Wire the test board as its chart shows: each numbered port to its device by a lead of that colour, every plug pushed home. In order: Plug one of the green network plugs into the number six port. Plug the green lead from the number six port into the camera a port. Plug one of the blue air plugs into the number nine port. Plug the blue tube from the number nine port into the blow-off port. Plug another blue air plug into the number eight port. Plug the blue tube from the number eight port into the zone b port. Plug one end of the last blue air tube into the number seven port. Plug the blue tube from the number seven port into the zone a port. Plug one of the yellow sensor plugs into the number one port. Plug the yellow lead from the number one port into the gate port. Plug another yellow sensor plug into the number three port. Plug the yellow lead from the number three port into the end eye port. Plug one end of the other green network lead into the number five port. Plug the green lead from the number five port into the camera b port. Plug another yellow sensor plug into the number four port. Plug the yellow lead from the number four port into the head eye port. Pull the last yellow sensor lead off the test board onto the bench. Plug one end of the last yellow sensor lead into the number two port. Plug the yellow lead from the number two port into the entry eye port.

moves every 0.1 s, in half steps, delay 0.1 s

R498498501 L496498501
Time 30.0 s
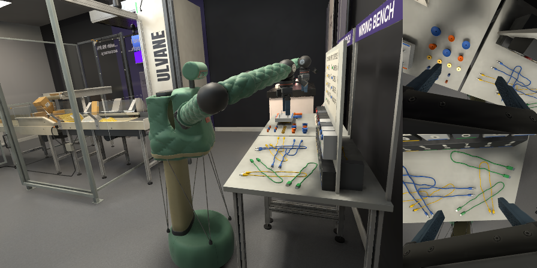C514 R604554542500600500478500402110e506518463 L692545696500600500478500402110e601509783

L487498506
L470500517
L450502527499510496500
L433504538497528491500
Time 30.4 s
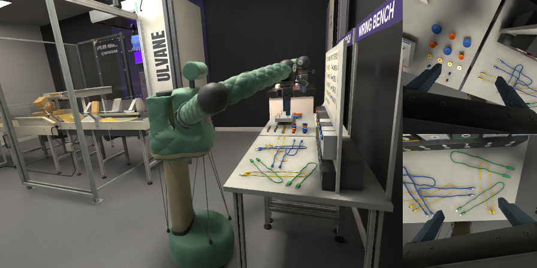C514 R604554541500600500478500402110e506518463 L689546698500600500477500403110e599510785

L421506546496542487500e445530576
L413508548493548485500e436536581
L407508549490552484500e430548585
L406510547489552487500e428552579
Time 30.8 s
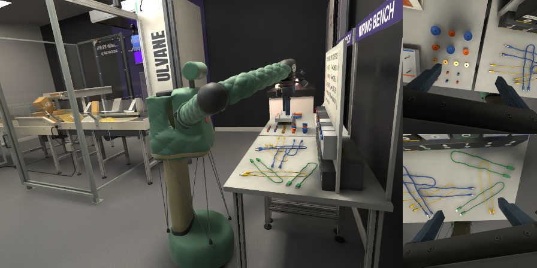C514 R604554542500600500478500402110e506518463 L672548707510599495449500414110e586516802

L404510547487552487500e421554578
L406510547488552489500
L403508545486552490500
L400508547484554491500
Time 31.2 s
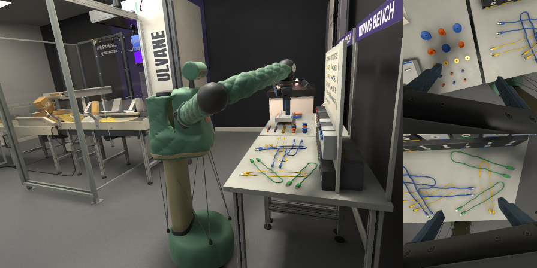C514 R604554542500600500478500403110e507518463 L653550717515597482421501438110e569527819

L400506547483554493500
L402508546484552495500
L403508544484550495500
L412506538484544497500
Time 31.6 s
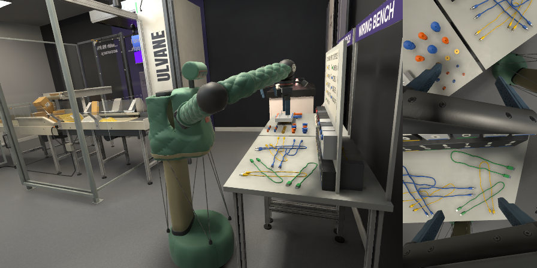C514 R604554542500600500478500403110e507518463 L630553728510593464403501476110e543545834

L428504531489532499500
L447502524494516502500
L467500515
L485498505
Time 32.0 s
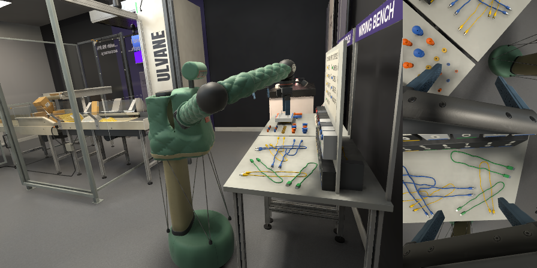C514 R604554542500600500478500403110e507518463 L619554734504591458400500490110e532551838

hold
hold
hold
R496496499
L495494497
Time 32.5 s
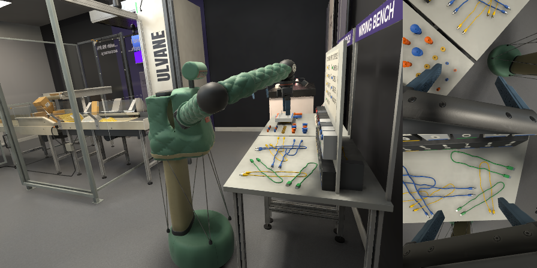C514 R604554542500600500478500402110e507518463 L618554734504591458400500490110e532551838

L492492496
hold
hold
hold
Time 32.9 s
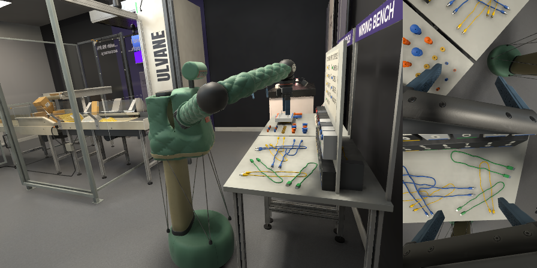C514 R604554542500600500478500402110e507518463 L618553734504591458400500490110e532551838

B498500497
B489500484
B477501467
B467502453
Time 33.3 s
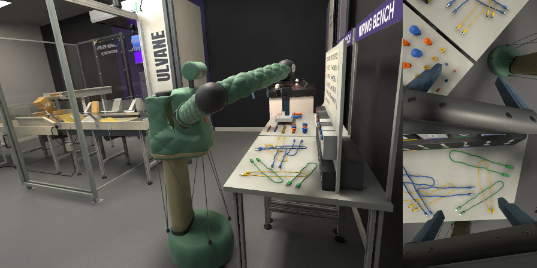C514 R601554540500600500476500403110e502518463 L619554731503591458400499492110e533551837

B462502447
B464502449
B473501461
B485500479
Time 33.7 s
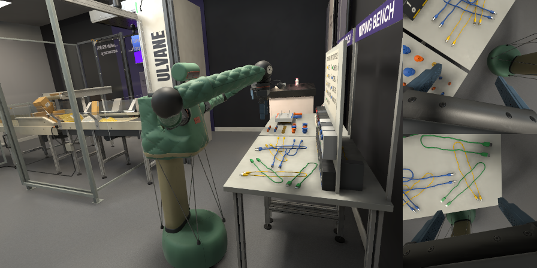C514 R568553526501600500463500407110e461518464 L612552714498591458400501506110e545551831

hold
hold
hold
hold
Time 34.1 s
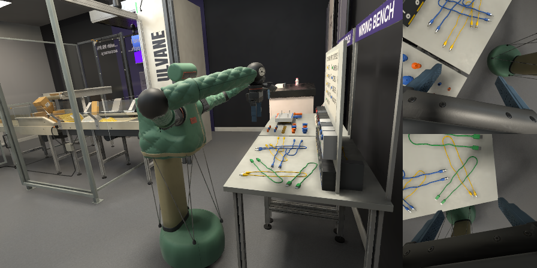C514 R563555523500600500459500409110e451518465 L614554709495591458400499510110e548551828

hold
hold
hold
L503500498
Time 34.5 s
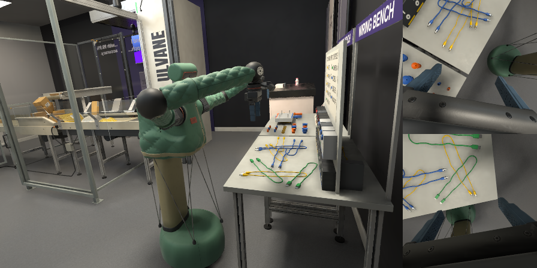C514 R561553524500600500459500409110e451518465 L612553709496591458400500510110e548551828

hold
hold
R502504492498510497460
R512514484496520493460
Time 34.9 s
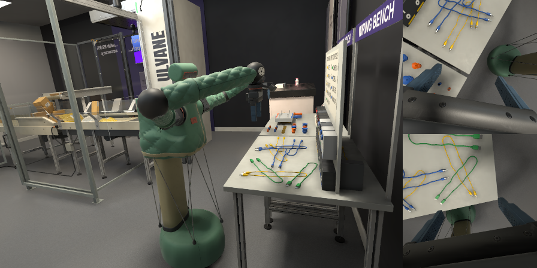C514 R562554524500600500459500409110e451518465 L613553709496591458400500510110e548551828

R523530475495532491460
R529544470493542488460
R531556466490552487460e511508498
R528562465488556486460
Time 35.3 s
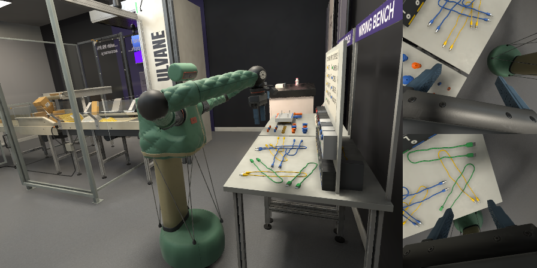C514 R567560519505600496441500419070e452520465 L612553709496591458400500510110e548551828

R527560466486558487475
R525562467484556488500
R523562468482554489500
R522566466482556492500
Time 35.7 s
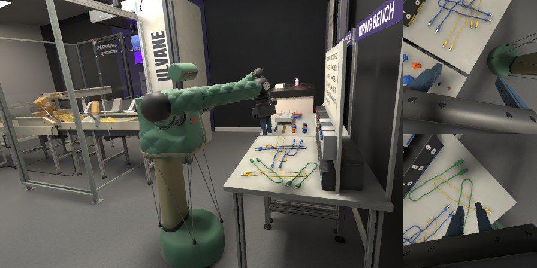C514 R573573512509598483414500449024e455522465 L612553709496591458400500510110e548551828

R522562466483556494500e552504507
R522562469481556495500e562500511
R520562470482556497500e571502515
R521562472481556499500
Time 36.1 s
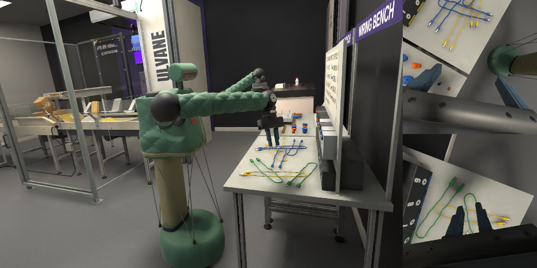C514 R578587506504595468401500488024e464523466 L612553709496591458400500510110e548551828

R520562470482556501500
R519562473481556504500
R520562475482556505500
R522560478482556505500
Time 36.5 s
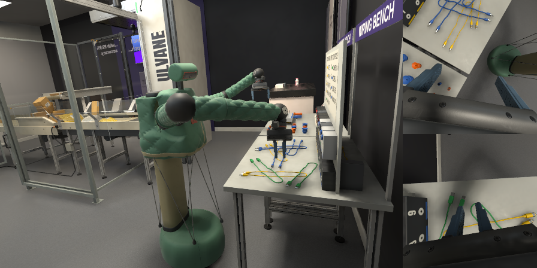C514 R583600500487590458404499528024e478525469 L612553709496591458400500510110e548551828

R520556479483552507500e586522529
R520550482486544508500e579522529
R519540485491530505500e565522525
R516534488497518502500
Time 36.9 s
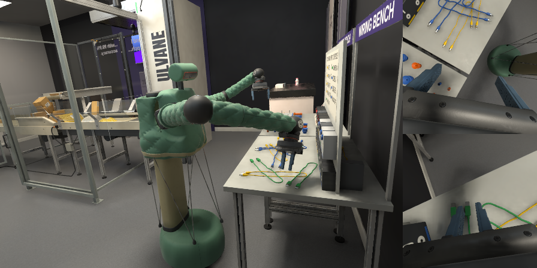C514 R588612496466583456421500562024e494529474 L613553709496591458400500510110e548551828

R508518491
hold
hold
hold
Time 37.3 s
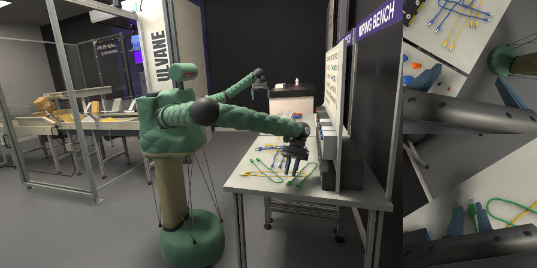C514 R591617494461582458427500568024e498532475 L612553709496591458400500510110e548551829

hold
hold
R497496499
R495496499
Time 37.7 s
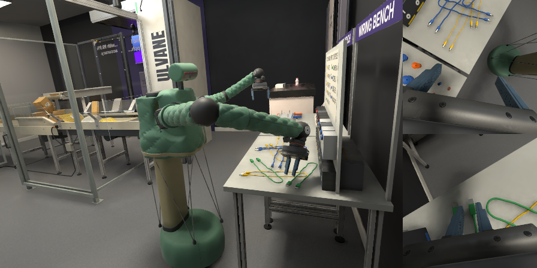C514 R591617494462582458426500568024e498532475 L612553709496591458400500510110e548551829

hold
hold
hold
R497522499498502501500
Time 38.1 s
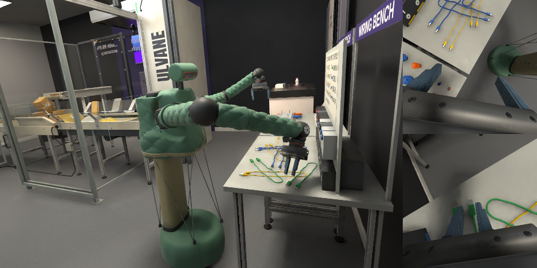C514 R590617494462582458426500567024e498532475 L612553709496591458400500510110e548551829

R496546498
R496550498500502500500
R497532499
R496518500
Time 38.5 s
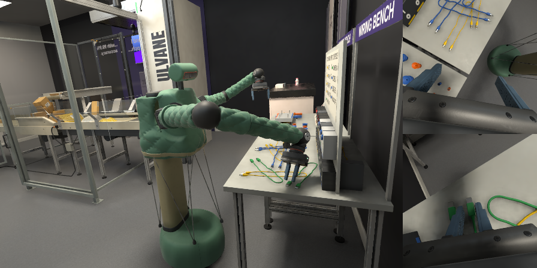C514 R590625494461582458427500569024e500535476 L613553709496591458400500510110e548551828

R496510500
hold
hold
R499500498500500500476
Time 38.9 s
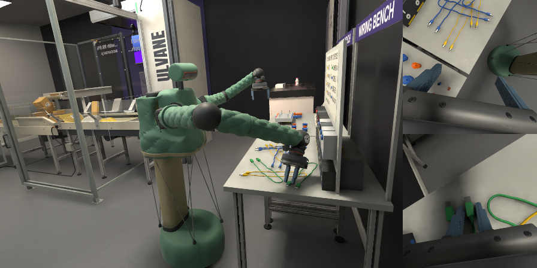C514 R590627494461582458427500569024e500537475 L612553709496591458400500510110e548551829

hold
R497498499
hold
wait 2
R494478506
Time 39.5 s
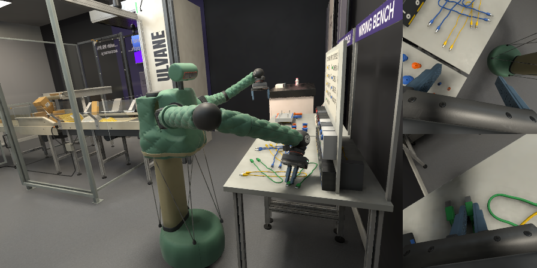C514 R590628494461582458427500569014e500537476 L612553709496591458400500510110e548551828

R493460516500496500500
R501452525500480500500
R512458530500462500500
R526464538498450501500e523472517
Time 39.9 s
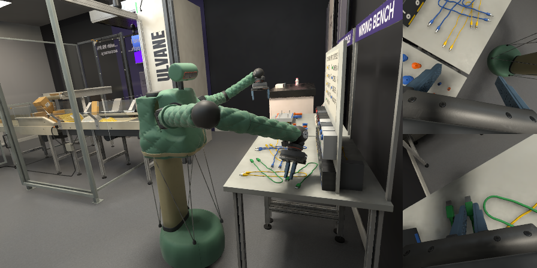C514 R590621498465582454421500561014e499533476 L612553709496591458400500510110e548551829

R537472541498446501500e530476520
R545478543500444500500e530480520
R547484542500444500500e526484517
R549484541500442500500
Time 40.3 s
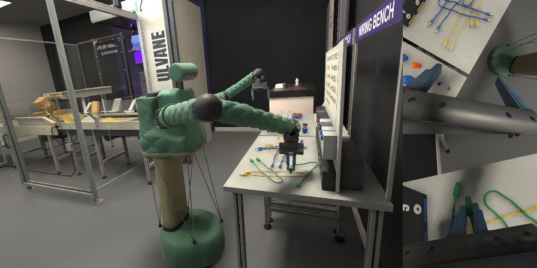C514 R597616505482581445405500532014e502528478 L613553709496591458400500510110e548551828

R548488539500444500500
R547490542500444500500
R545492543499444498500
R545494546501442497500
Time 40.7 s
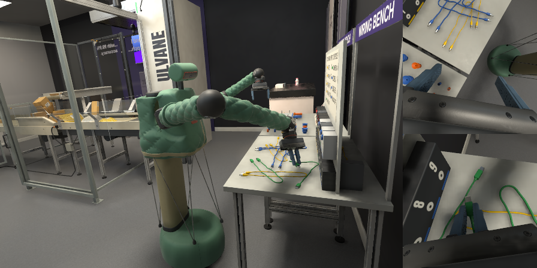C514 R609614515508581442401499486014e506525481 L612553709496591458400500510110e548551828

R542496545502442499500e511496507
R538498550500444500500
R534502559499444498500
R535506565501442497500
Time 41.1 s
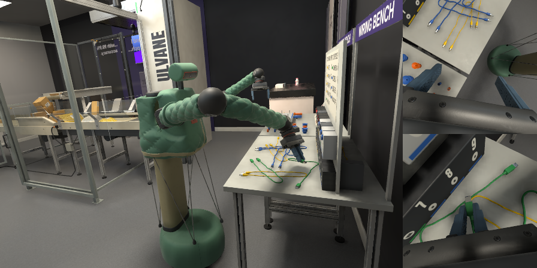C514 R617613524528581448412499452014e507523482 L612553709496591458400500510110e548551828

R537508564502444499500
R540510562500444500500
R546512564500446500500e526510513
R549514562502454499500e538510522
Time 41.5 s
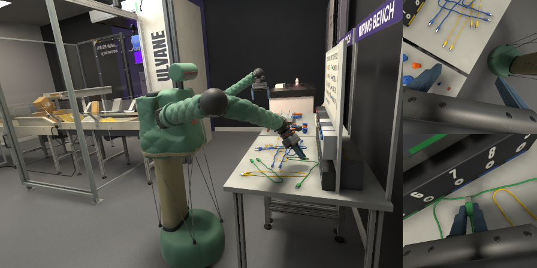C514 R627616539548581465443499418014e510525483 L612553709496591458400500510110e548551828

R551516556502468499500e549516529
R545516546501484497500e554518534
R536512535
R518504520
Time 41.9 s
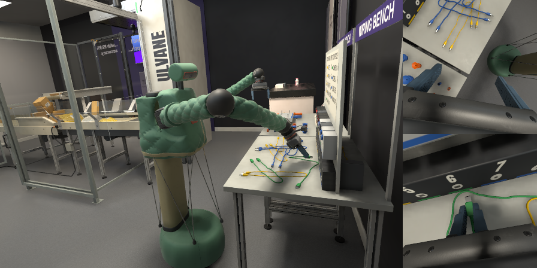C514 R637620550554580476459500409014e518527489 L613553709496591458400500510110e548551828

R503498505500500500500
hold
hold
hold
